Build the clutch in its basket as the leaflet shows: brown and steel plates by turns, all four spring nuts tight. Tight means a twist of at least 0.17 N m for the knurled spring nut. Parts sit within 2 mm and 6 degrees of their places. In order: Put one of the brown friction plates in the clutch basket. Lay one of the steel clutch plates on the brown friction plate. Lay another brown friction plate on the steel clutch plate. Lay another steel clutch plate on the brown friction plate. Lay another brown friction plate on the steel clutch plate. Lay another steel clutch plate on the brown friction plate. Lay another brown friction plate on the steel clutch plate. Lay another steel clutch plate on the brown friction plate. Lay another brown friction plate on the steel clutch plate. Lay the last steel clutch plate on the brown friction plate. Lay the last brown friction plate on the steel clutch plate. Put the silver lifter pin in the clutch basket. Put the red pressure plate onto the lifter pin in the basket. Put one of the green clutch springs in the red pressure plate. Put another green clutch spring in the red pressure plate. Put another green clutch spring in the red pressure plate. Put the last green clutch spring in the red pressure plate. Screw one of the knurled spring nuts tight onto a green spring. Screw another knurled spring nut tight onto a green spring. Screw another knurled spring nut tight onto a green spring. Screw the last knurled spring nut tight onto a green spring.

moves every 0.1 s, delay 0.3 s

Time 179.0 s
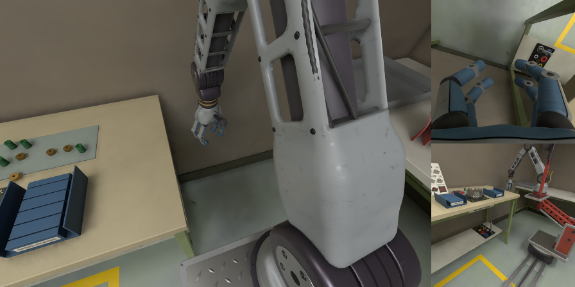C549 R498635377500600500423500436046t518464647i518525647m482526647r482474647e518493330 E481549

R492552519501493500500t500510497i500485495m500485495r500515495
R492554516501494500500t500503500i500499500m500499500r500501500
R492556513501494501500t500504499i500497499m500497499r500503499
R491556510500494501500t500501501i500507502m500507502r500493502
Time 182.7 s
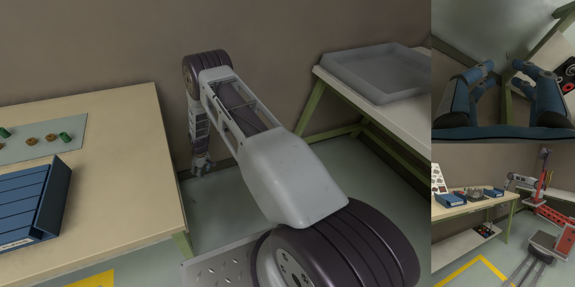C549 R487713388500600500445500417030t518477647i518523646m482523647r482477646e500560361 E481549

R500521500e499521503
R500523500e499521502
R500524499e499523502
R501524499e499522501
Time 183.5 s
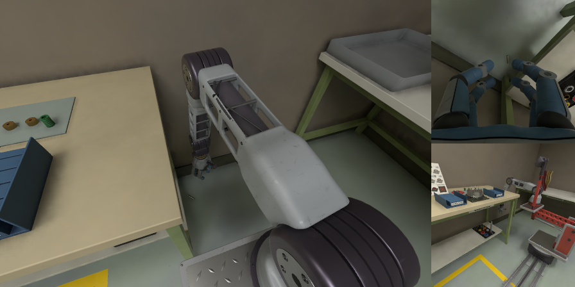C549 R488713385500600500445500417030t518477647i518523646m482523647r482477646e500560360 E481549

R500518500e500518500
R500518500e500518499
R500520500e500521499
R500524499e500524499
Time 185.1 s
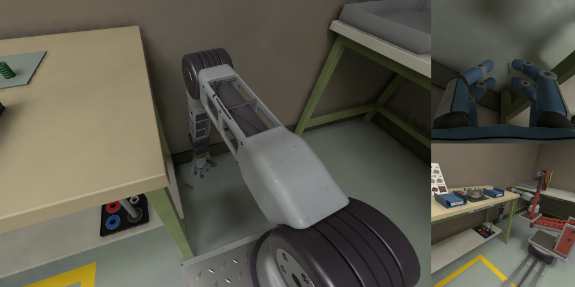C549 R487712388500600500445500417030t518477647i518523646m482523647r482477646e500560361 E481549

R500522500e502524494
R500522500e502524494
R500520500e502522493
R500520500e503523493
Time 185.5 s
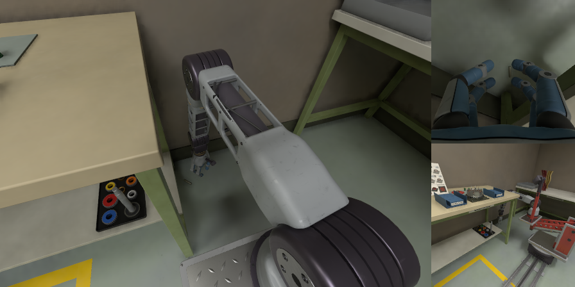C549 R486713390500600499445500417030t518477647i518523646m482523647r482477646e500560361 E481549

R500517501e503520492
R500514501e503517492
R500511500e502513494
R499507501
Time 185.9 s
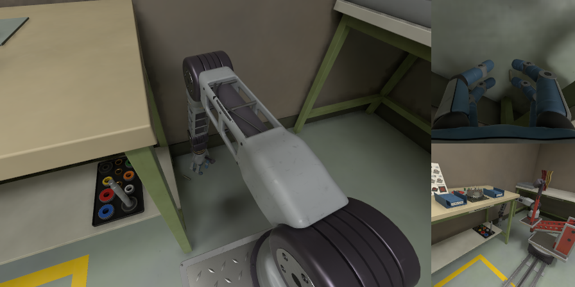C549 R485712393500600500445500417030t518477647i518523646m482523647r482477646e500561361 E481549

hold
hold
hold
R496507501500499500500
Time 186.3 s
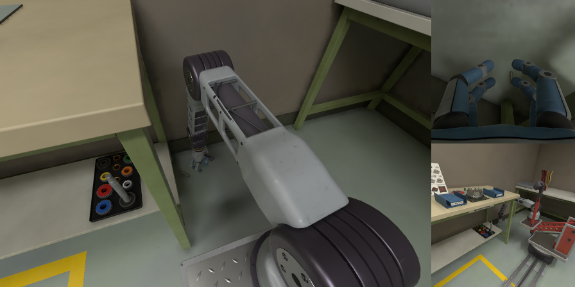C549 R484711395500600500445500417030t518477647i518523646m482523647r482477646e500562361 E481549

R491513503500498500500
R484522504500497500500
R479526506501496500500
R477530506501496500500
R477530506501496500500
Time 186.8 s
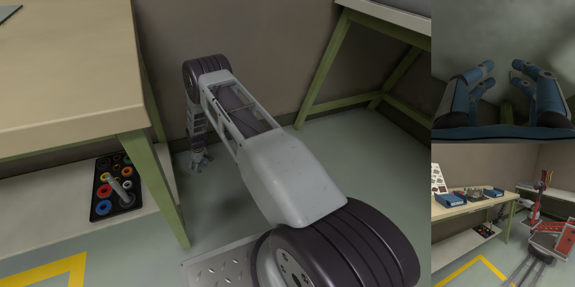C549 R482714396500600499446499416030t518477647i518523646m482523647r482477646e499567361 E481549

R480530505
R483528503500498500500
R489522502
R493516501
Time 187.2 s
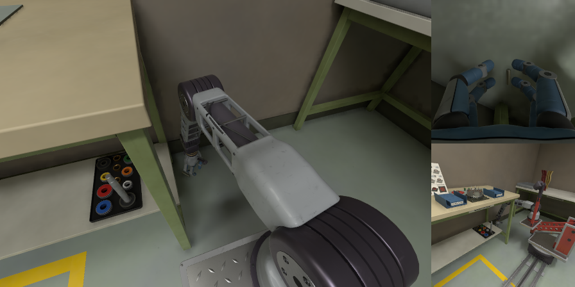C549 R473726398500600500451500413030t518477647i518523646m482523647r482477646e494583358 E481549

R497508501
R498504500
hold
R500501500
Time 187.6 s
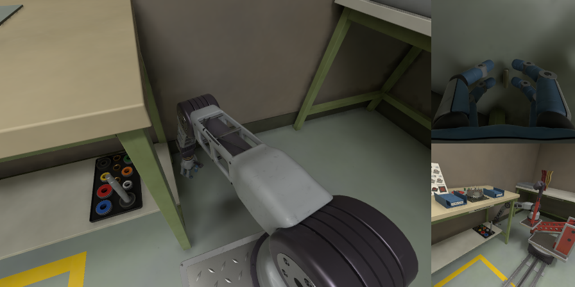C549 R469734399500600500452500412030t518477647i518523646m482523647r482477646e493592356 E481549

hold
hold
hold
R499501500
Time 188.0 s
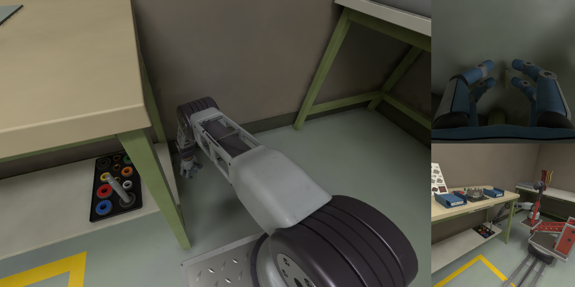C549 R468735399500600500452500412030t518477647i518523646m482523647r482477646e493592356 E481549

R499503499500501500500
R499505498
R499506498500501500500
R499506498
R499506498500501500500
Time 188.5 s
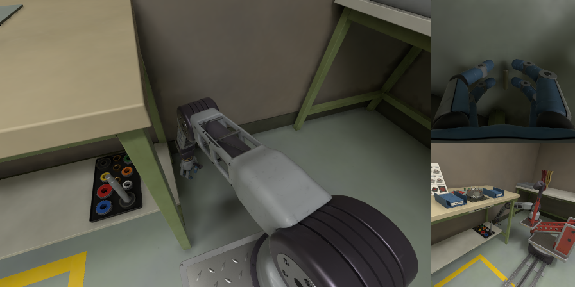C549 R468736399500600500451500413030t518477647i518523646m482523647r482477646e493593355 E481549

R499506498
R499506498500501500500
R499506499
R500506500500501500500
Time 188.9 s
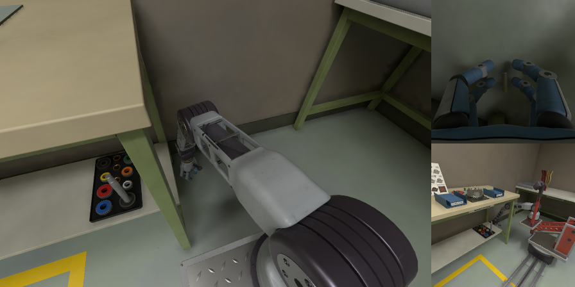C549 R468738398500600500450500413030t518477647i518523646m482523647r482477646e493595355 E481549

R500506500
R500505500
R500504501
R500504500
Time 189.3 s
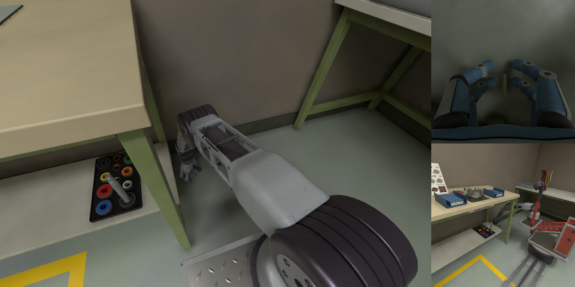C549 R468740398500600500449500414030t518477647i518523646m482523647r482477646e493597354 E481549

R500504500
R500503499
R500502500
R500502500
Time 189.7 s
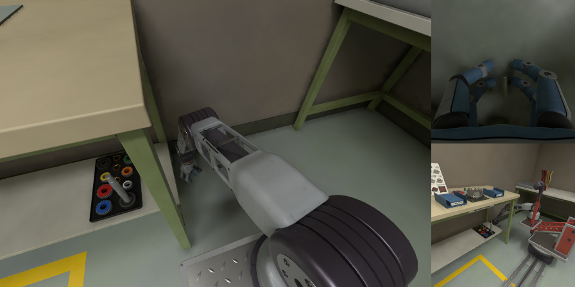C549 R467742398500600500449500414030t518477647i518523646m482523647r482477646e493600354 E481549

hold
R500500500
hold
hold
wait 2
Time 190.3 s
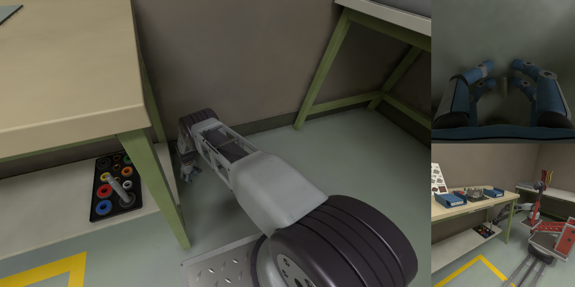C549 R467743398500600500449500414030t518477647i518523646m482523646r482477646e493601353 E481549

hold
R501500500
R502499499t500502500i500499500m500498500r500501500
Rt500505500i500496500m500495500r500504500
Rt500505500
Rt500505500i500496500m500495500r500504500
Rt500505500i500496500m500495500r500504500
Rt500505500i500496500m500495500r500504500
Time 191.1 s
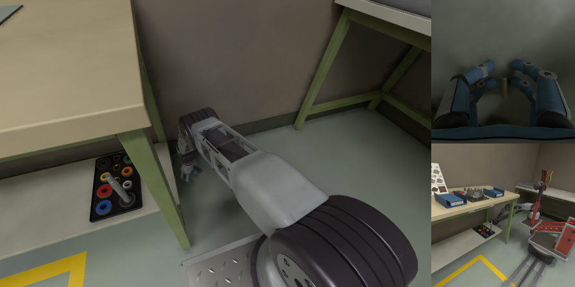C549 R468742398500600500449500414027t518479647i518522646m482522647r482478646e493600354 E481549

Rt500505500i500496500m500495500r500504500
Rt500505500i500496500m500495500r500504500
Rt500505500i500496500m500495500r500504500
Rt500505500i500496500m500495500r500504500
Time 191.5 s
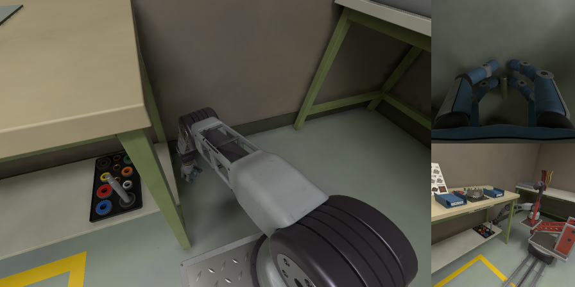C549 R468742398500600500449500414014t518486647i518517646m482515647r482483646e493600354 E481549

Rt500505500i500496500m500500499r500499500
Rt500504500i500496500m500500499r500499500
Ri500496500
Ri500496500
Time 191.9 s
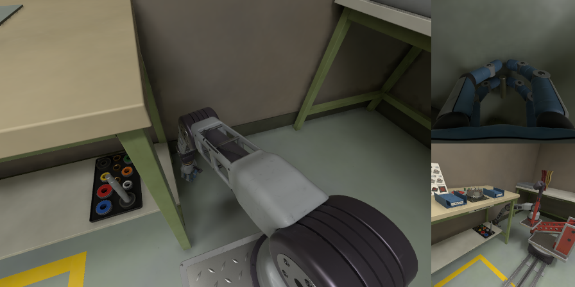C549 R468742398500600500449500414004t518493647i518512646m482512647r482486647e493600354 E481549

Ri500495500
Ri500497500r500501500
Rt500507497i500492496m500492497r500510497
Rt500514492i500481489m500481491r500520491
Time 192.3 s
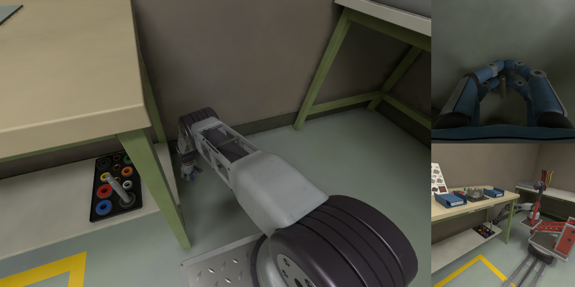C549 R468742398500600500449500414000t518495647i518508647m482513646r482484647e493600354 E481549

R500499500t500521488i500472482m500471484r500530484
R501498500t500522487i500470481m500470483r500531483
R501495500t500521487r500529483
R501493500t500519489i500473484m500476487r500524487
R501487501t500520488i500472482m500474485r500526485
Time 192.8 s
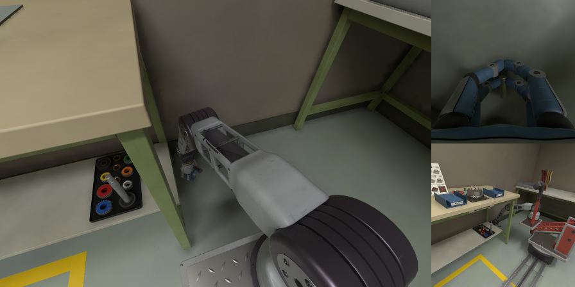C549 R468742398500600500449500414000t518497646i518507646m482509645r482489645e493599354 E481549

R504483500i500471481m500473484
R505482499i500471482
R505484500
R503489501
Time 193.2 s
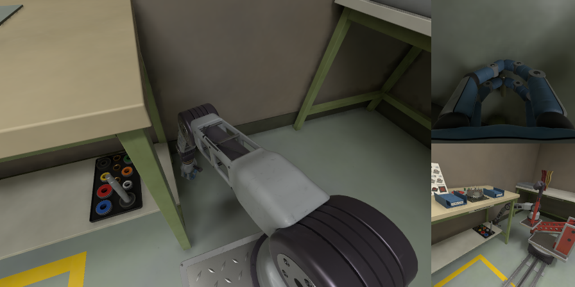C549 R468739398500600500449500414000t518497646i518507646m482508645r482490645e493596355 E481549

R502495500
R500498500
R500499500
hold
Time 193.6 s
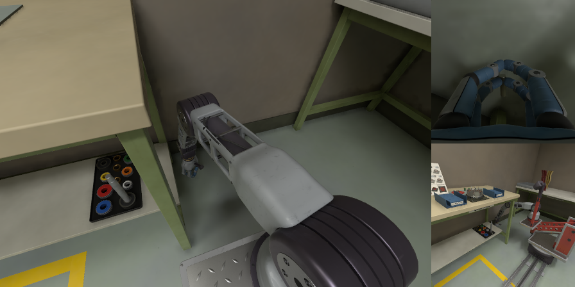C549 R470733398500600500449500414000t518497646i518507646m482508645r482490645e493588357 E481549

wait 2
R500501500
R500503500
R500505500
R500506500
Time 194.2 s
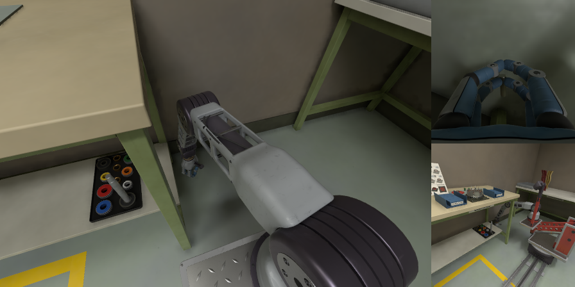C549 R470733398500600500449500414000t518497646i518507646m482508645r482490645e493588357 E481549

R500506500
R500506500
R500507499
R500506499
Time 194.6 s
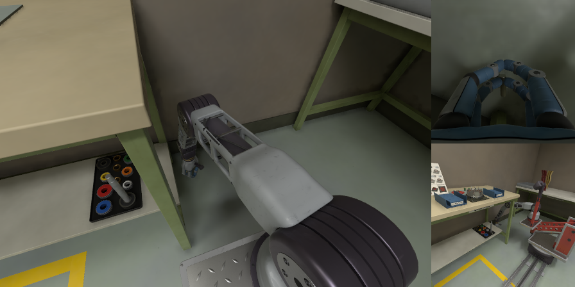C549 R470735398500600500449500414000t518497646i518507646m482508645r482490645e493590356 E481549

R500506500
R500505501
R500505500
R500504500
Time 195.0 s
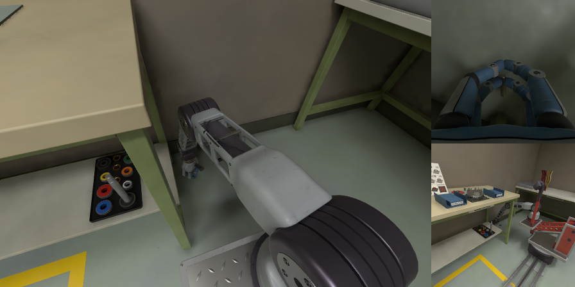C549 R470737397500600500449500414000t518497646i518507646m482508645r482490645e494593356 E481549

R500503500
R500502500
R499502500
hold
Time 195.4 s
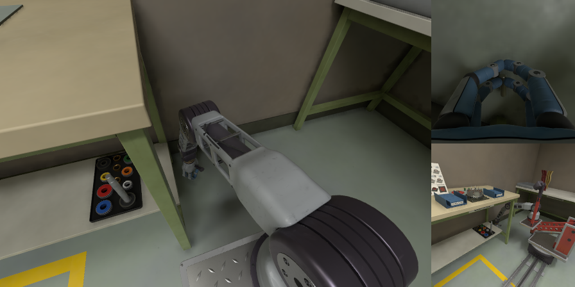C549 R470739397500600500449500414000t518497646i518507646m482508645r482490645e494595355 E481549

R500502500
R501501500
R501502500
R500501500
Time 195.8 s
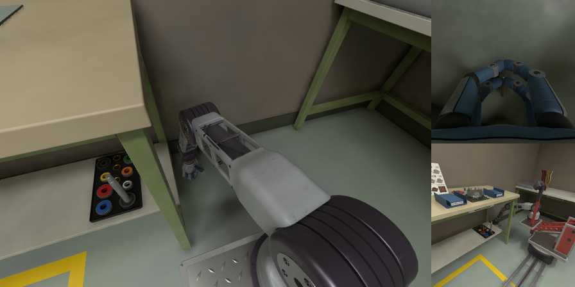C549 R470740397500600500449500414000t518497646i518507646m482508645r482490645e494596355 E481549

R500502500
hold
R500501500
hold
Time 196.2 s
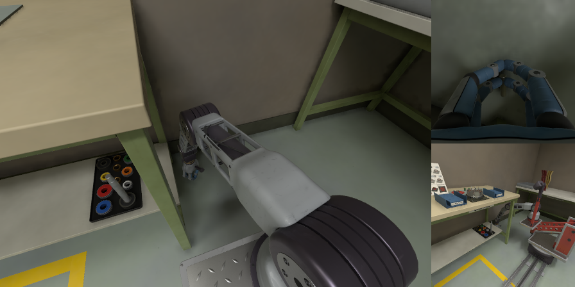C549 R470741397500600500449500414000t518497646i518507646m482508645r482490645e494597355 E481549

hold
Rm500474484
Rt500511492i500481488m500483490r500518490
Rt500493498i500501497m500501498r500500498
Rt500481501i500515501m500514502r500487502
Rt500481502i500518502m500517502r500485502
R500501500t500486502r500485503
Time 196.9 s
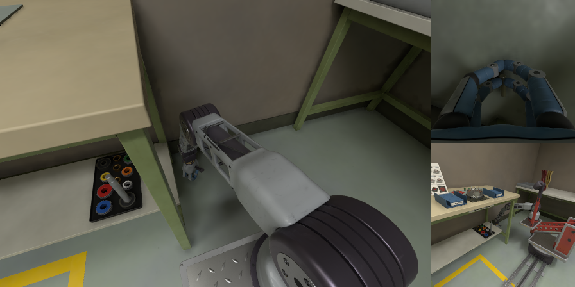C549 R470741397500600500449500414000t518496645i518507645m482508645r482490645e494597355 E481549

Rm500507501r500493501
Rr500498500
Ri500501500
hold
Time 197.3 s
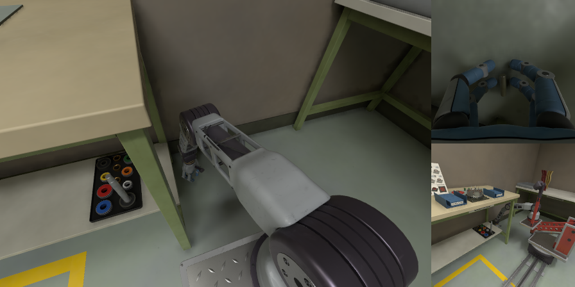C549 R470741398500600500449500414029t518477647i518522646m482523646r482477647e494597355 E481549

hold
R497500501
R495500503
R492501505
R490501507
